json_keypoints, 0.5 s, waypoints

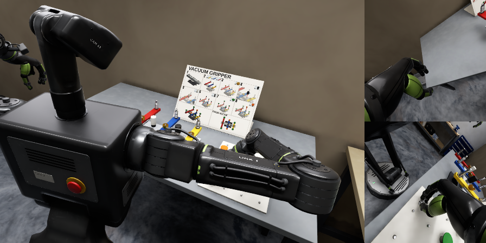R 274 -356 30, 0 0 -100, -5 100 0, 10, tips 16 35 123, 23 59 124, 6 61 125, -10 40 63, -21 39 57. L 327 421 266, 0 0 -100, -100 0 0, 42, tips 15 -19 124, 23 -76 125, 6 -76 125, -10 -40 66, -21 -39 59. Base. Camera -358 -343 660, 83 18 -53, 25 -97 6
{"right": {"points": [273.7, -356.6, 149.6, 274.2, -371.0, 29.6, 272.8, -341.4, 29.7], "thumb": [15.6, 35.3, 123.4], "index": [23.1, 58.7, 124.4], "middle": [6.4, 61.1, 124.7], "ring": [-9.5, 40.3, 62.9], "little": [-21.0, 39.4, 57.0]}, "left": {"points": [327.4, 420.5, 386.4, 296.4, 420.5, 266.4, 358.5, 420.7, 266.4], "thumb": [15.1, -18.6, 124.4], "index": [23.3, -75.8, 125.3], "middle": [6.1, -75.7, 125.2], "ring": [-9.8, -40.2, 65.7], "little": [-21.1, -38.7, 59.3]}, "base": [0.0, 0.0, 0.000]}

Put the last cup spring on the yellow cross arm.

{"right": {"points": [286.1, -330.2, 203.8, 286.3, -340.0, 83.8, 285.4, -320.0, 83.8], "thumb": [16.2, 42.5, 121.1], "index": [22.6, 56.0, 123.5], "middle": [6.3, 56.2, 122.9], "ring": [-9.5, 40.4, 58.9], "little": [-20.9, 40.0, 54.1]}, "left": {"points": [327.4, 420.7, 386.4, 296.0, 420.6, 266.4, 358.6, 420.8, 266.4], "thumb": [15.0, -18.7, 124.4], "ring": [-9.9, -40.2, 65.9], "little": [-21.6, -38.7, 59.3]}, "base": [0.0, 0.1, 0.000]}
